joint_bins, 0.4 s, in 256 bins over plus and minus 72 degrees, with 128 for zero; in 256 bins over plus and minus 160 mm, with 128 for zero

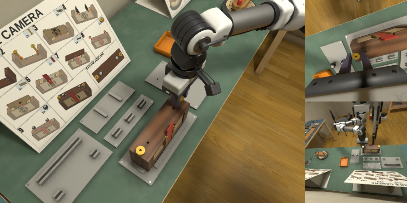R joints 39 98 -76 119 -76 98 -114, 621 150 101, 0 0 -100, -28 96 0, 28. Torso joints 556. Camera 381 416 636, 43 -31 -85, -58 -81 1

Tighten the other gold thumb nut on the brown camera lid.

127 125 130 128 127 131 70 65 127
